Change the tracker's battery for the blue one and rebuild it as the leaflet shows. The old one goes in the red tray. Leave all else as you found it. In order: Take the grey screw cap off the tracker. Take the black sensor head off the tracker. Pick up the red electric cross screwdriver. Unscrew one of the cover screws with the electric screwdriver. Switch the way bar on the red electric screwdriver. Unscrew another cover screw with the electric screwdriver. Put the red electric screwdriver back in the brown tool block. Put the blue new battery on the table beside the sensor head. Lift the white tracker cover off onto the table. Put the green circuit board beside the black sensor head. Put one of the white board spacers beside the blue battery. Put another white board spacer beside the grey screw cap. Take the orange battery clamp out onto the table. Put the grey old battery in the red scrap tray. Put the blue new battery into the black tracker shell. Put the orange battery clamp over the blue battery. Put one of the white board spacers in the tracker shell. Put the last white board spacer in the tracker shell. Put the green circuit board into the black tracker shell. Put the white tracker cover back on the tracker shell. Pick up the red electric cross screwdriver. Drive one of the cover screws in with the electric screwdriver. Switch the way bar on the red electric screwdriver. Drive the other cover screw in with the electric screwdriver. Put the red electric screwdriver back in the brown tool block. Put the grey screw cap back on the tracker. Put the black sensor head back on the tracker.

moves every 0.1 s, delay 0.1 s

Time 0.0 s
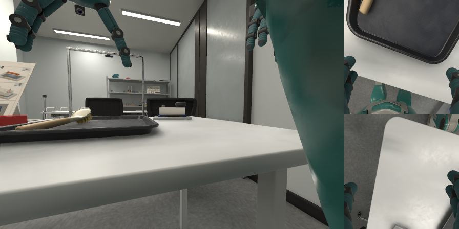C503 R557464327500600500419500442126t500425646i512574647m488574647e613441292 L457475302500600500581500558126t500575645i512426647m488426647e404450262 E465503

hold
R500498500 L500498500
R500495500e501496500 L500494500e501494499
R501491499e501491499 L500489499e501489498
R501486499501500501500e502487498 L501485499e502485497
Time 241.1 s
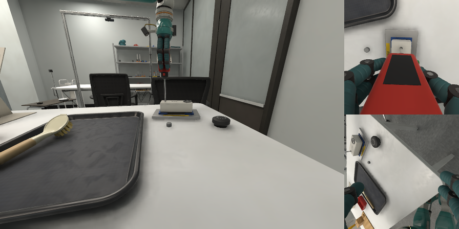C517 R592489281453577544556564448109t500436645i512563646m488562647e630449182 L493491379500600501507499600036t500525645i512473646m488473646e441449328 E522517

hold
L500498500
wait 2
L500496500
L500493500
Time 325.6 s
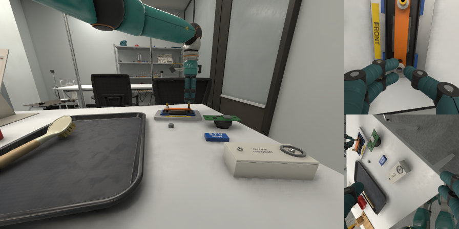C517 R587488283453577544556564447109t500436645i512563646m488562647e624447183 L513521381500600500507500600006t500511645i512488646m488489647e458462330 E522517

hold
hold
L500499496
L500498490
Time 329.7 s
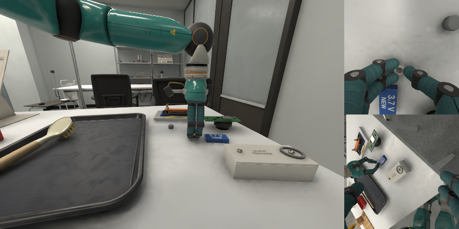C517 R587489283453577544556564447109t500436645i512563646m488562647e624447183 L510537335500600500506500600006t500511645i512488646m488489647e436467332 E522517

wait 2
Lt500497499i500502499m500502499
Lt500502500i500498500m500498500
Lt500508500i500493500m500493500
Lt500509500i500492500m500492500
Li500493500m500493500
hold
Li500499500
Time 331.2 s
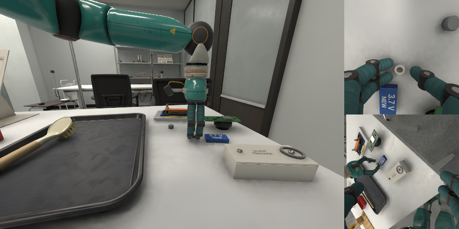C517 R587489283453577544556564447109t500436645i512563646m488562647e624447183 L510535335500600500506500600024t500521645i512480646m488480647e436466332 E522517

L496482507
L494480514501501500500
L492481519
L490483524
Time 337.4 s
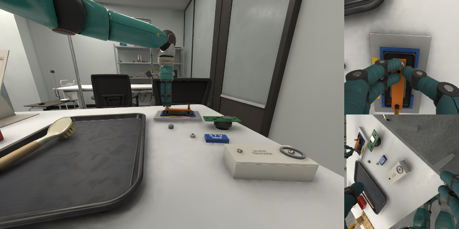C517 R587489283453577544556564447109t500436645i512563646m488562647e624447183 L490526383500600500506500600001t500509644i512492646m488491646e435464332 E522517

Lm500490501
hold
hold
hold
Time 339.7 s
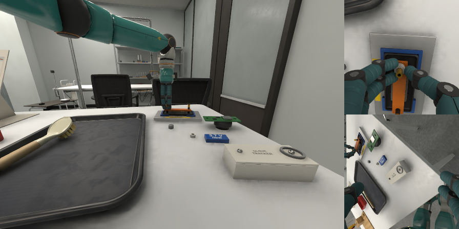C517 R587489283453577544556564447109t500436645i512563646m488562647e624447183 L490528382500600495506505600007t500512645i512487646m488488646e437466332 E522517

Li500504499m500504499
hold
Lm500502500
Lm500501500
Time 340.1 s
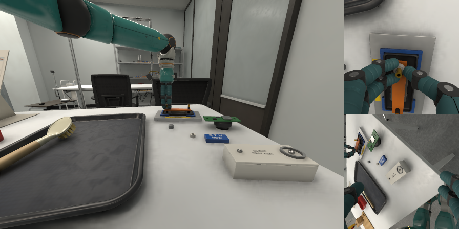C517 R587489283453577544556564447109t500436645i512563646m488562647e624447183 L490528382500600495506505600005t500511645i512488646m488490646e437466332 E522517

hold
hold
L500499500
L500497500
L500496500
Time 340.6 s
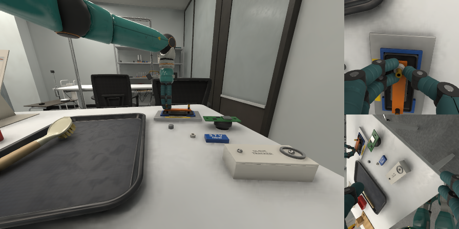C517 R587489283453577544556564447109t500436645i512563646m488562647e624447183 L490528382500600495506505600005t500511645i512488646m488490646e437465332 E522517

L500496500t500497499
L500495500i500503499m500500499
L500495500
L500495500t500497499
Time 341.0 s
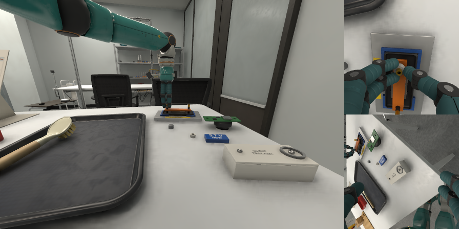C517 R587489283453577544556564447109t500436645i512563646m488562647e624447183 L490526382500600495506505600005t500511645i512488646m488490646e437464332 E522517

L500495500t500498500m500500501
L500494500
L500494500
L500495500t500498499m500501499
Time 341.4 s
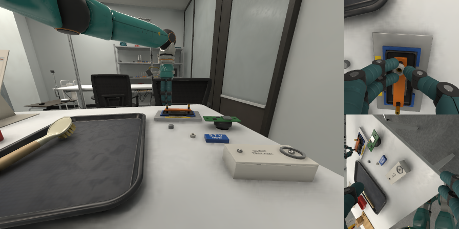C517 R587489283453577544556564447109t500436645i512563646m488562647e624447183 L490523382500600495506505600006t500511646i512488646m488489647e437463332 E522517

L500495501
L500494501
L500495500
hold
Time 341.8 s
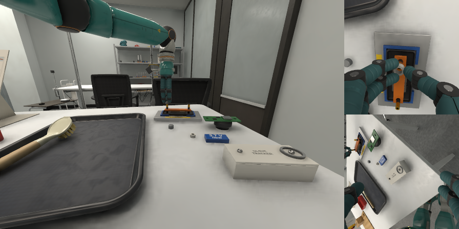C517 R587489283453577544556564447109t500436645i512563646m488562647e624447183 L490521383500600495506505600005t500511645i512488646m488489646e437462332 E522517

Lt500497499m500501500
hold
hold
L501499496
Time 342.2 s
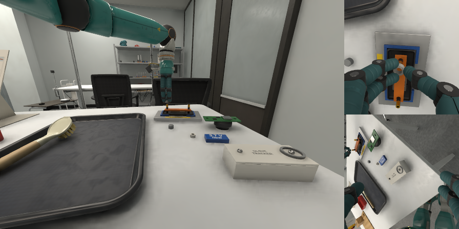C517 R587489283453577544556564447109t500436645i512563646m488562647e624447183 L490521383500600495506505600005t500511645i512488646m488489646e437462332 E522517

L501498491
L501497484
L502498478
L502499473499501500500
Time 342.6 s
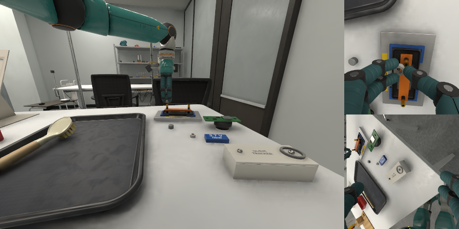C517 R587489283453577544555564447109t500436645i512563646m488562647e624447183 L490520377500600496506504600005t500511645i512488646m488489646e432461332 E522517

L502501469
L502504468
L502505468
L503505468
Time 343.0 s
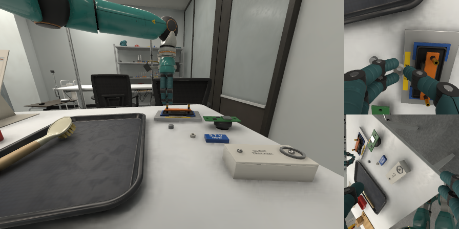C517 R587489283453577544555564447109t500436645i512563646m488562647e624447183 L491521364500600495507505600005t500511645i512488646m488489646e425461330 E522517

L503505467
L503506468
L503507469
L503509471
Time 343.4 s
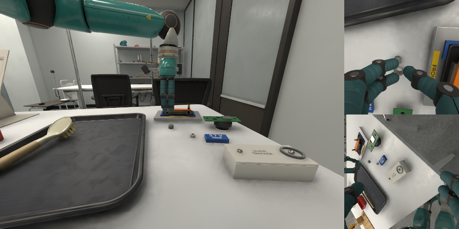C517 R587489283453577544555564447109t500436645i512563646m488562647e624447183 L492523350500600495507505600005t500511645i512488646m488489646e421462330 E522517

L503512472
L502516475
L502519480e500505500
L501519487
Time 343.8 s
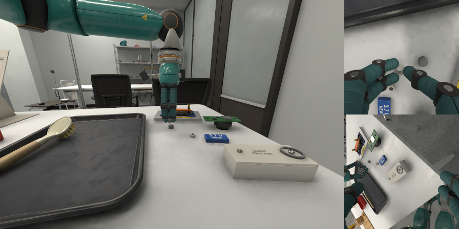C517 R587489283453577544555564447109t500436645i512563646m488562647e624447183 L493529339500600495507505600005t500511645i512488646m488489646e420464329 E522517

L501516493
L501511497
L501506499
L500503500
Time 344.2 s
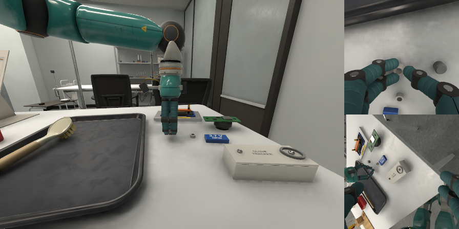C517 R587489283453577544556564447109t500436645i512563646m488562647e624447183 L494535336500600495507505600005t500511645i512488646m488489646e420466330 E522517

hold
hold
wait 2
L500501500
hold
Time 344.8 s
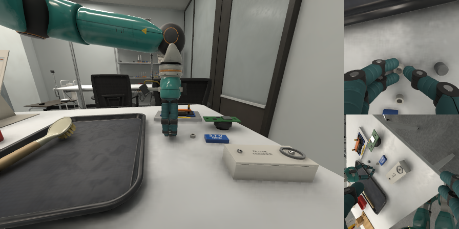C517 R587489283453577544556564447109t500436645i512563646m488562647e624447183 L494536336500600495507505600005t500511645i512488646m488489646e420467329 E522517

L500502500
L500502500
L500502500
L500502500
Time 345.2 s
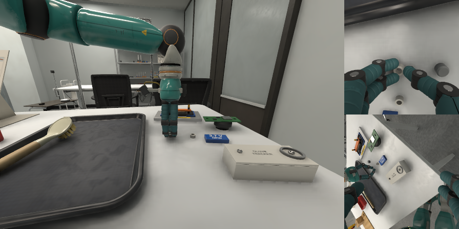C517 R587489283453577544556564447109t500436645i512563646m488562647e624447183 L494537336500600495507505600005t500511645i512488646m488489646e420467330 E522517

hold
L500501500
L500500500
hold
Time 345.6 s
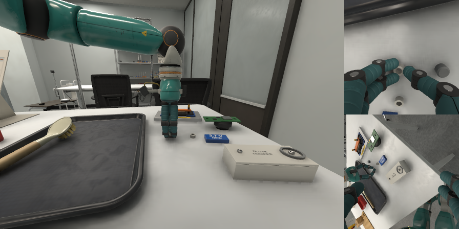C517 R587489283453577544556564447109t500436645i512563646m488562647e624447183 L494537336500600495507505600005t500511645i512488646m488489646e420467330 E522517

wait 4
Lt500499500
Li500501500m500501500
Lt500501500i500499500m500499500
Lt500503500i500497500m500497500
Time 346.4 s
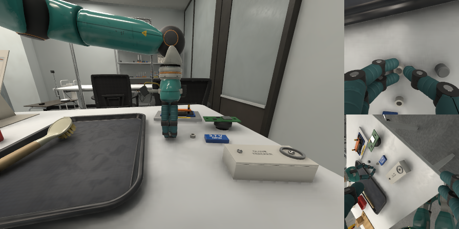C517 R587489283453577544556564447109t500436645i512563646m488562647e624447183 L494537336500600495507505600006t500511645i512487647m488489646e420467330 E522517

Lt500504500i500496500m500496500
Lt500507500i500495500m500494500
Lt500509500i500495500m500494500
Lt500509500m500495500
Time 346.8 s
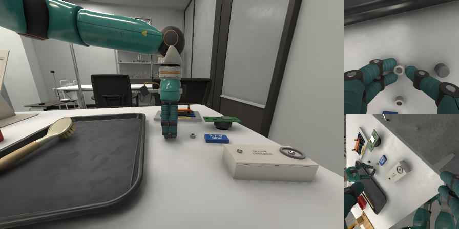C517 R587489283453577544556564447109t500436645i512563646m488562647e624447183 L494537336500600495507505600015t500516645i512483647m488485646e420467330 E522517

Lt500508500
hold
hold
hold
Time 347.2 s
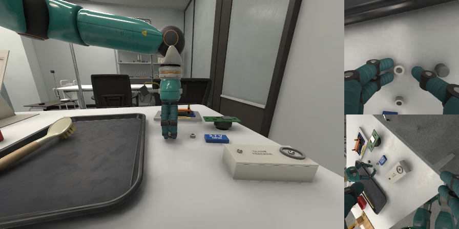C517 R587489283453577544556564447109t500436645i512563646m488562647e624447183 L494537336500600495507505600027t500524645i512480647m488481646e420467330 E522517

L500496500t500500501
L500491501500499501500t500499501
L501485504t500497500
L502481508t500497500
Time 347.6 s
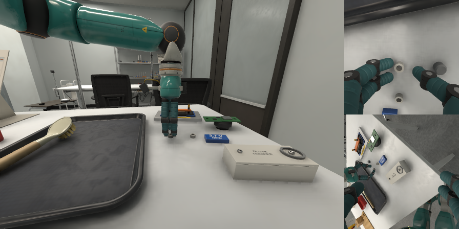C517 R587489282453577544556564447109t500436645i512563646m488562647e624447183 L494533336499600495506505600026t500524646i512480647m488481646e421466330 E522517

L504480515
L505481522i500499500m500499501
L506483527
L506485529m500499500
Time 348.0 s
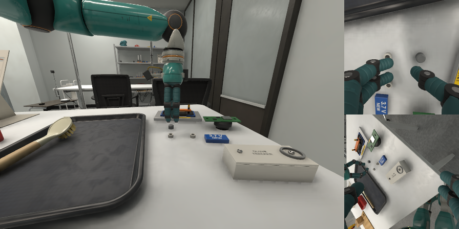C517 R587489283453577544556564447109t500436645i512563646m488562647e624447183 L496525345499600494506506600025t500522646i512480647m488480647e424463330 E522517

L506489531
L506492532t500501500i500499500m500499500
L505496533
L505498533i500499500
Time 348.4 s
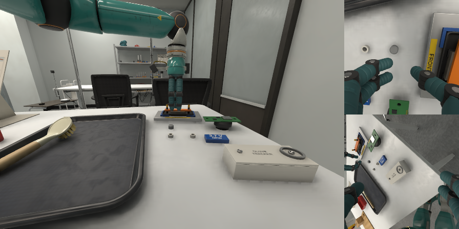C517 R587489283453577544556564447109t500436645i512563646m488562647e624447183 L498521359499600494506506600026t500522646i512479647m488479647e431462331 E522517

L505499534m500499500
L505500533t500501500i500499500
L504502531m500499500
L504505527
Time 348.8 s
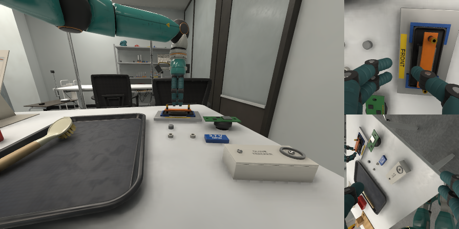C517 R587489283453577544556564447109t500436645i512563646m488562647e624447183 L500521373499600494506506600028t500523646i512478647m488478647e441463332 E522517

L503507522
L502508515
L501507509
L500505505
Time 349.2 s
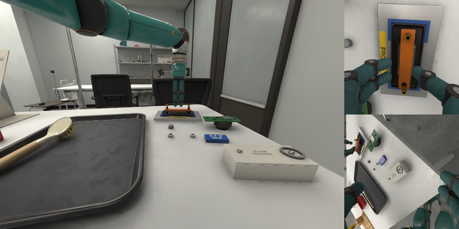C517 R587489283453577544556564447109t500436645i512563646m488562647e624447183 L501524380499600494506506600028t500523646i512478647m488478647e448465332 E522517

L500503503
L500501501
hold
hold
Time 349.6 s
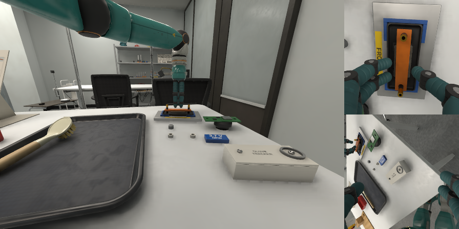C517 R587489283453577544556564447109t500436645i512563646m488562647e624447183 L502525381499600495506505600028t500523646i512478647m488478647e449465331 E522517

L499505500t500499500i500501500m500501500
L499510501501500499500
L499511501t500495499i500503499m500503499
L499507500t500499500i500501500m500501500
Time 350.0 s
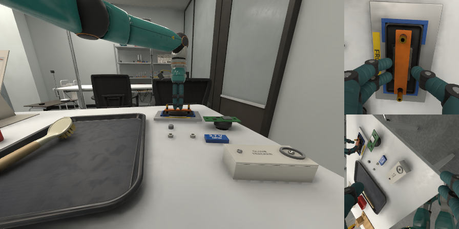C517 R587489283453577544556564447109t500436645i512563646m488562647e624447183 L501528381500600496506504600026t500522646i512479647m488479647e448467332 E522517

L500504500t500499500i500501500m500501500
hold
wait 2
L500500499
L500501499
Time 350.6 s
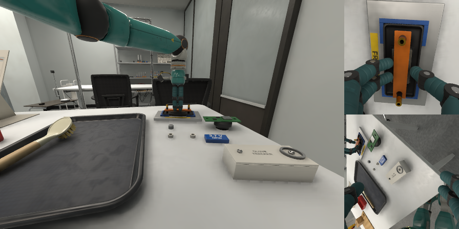C517 R587489283453577544556564447109t500436645i512563646m488562647e624447183 L501529381500600495506504600024t500521646i512480647m488480647e448467332 E522517

hold
L500501501
hold
L500501500
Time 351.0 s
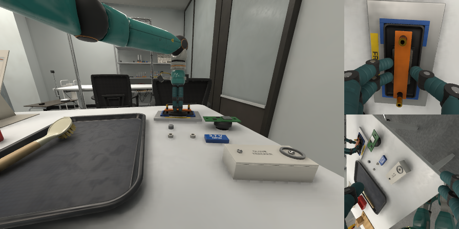C517 R587489283453577544556564447109t500436645i512563646m488562647e624447183 L501530381500600495506505600024t500521646i512480647m488480647e448468332 E522517

hold
L500502500
hold
L500502500
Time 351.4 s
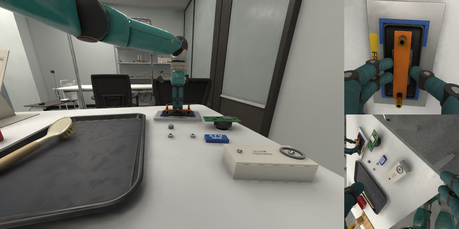C517 R587489283453577544556564447109t500436645i512563646m488562647e624447183 L501530381500600495506505600024t500521646i512480647m488480647e448468332 E522517

hold
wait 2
L500500499
hold
hold
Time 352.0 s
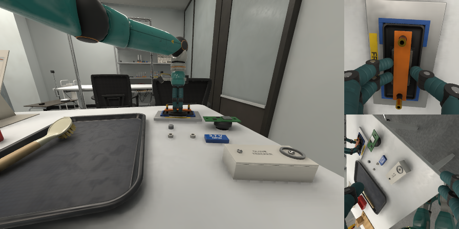C517 R587489283453577544556564447109t500436645i512563646m488562647e624447183 L501531381500600496506504600024t500521646i512480647m488480647e447468332 E522517

L500499500
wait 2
Lt500496500i500504500m500504500
Lt500495500i500505500m500505500
Lt500495500i500505500m500505500
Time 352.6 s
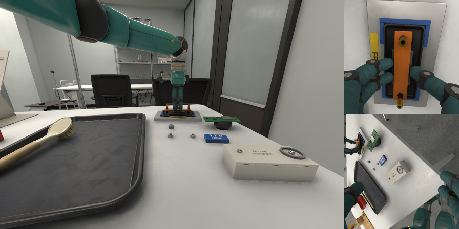C517 R587489283453577544556564447109t500436645i512563646m488562647e624447183 L501530381500600495506504600021t500520646i512481647m488482647e447468332 E522517

Lt500499500i500501500m500501500
L500501500t500495498i500503499m500503499
Lt500492497i500505498m500505498
Lt500491497i500506498m500506498
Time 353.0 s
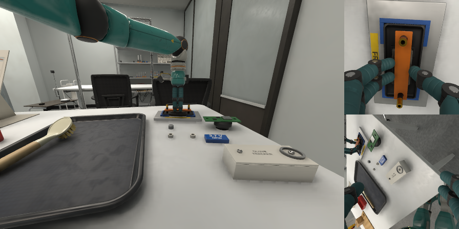C517 R587489283453577544556564447109t500436645i512563646m488562647e624447183 L501530381500600496506504600018t500518646i512483647m488483647e447468332 E522517

Lt500491497i500507498m500507498
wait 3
L501500500
L501498500
L500497500
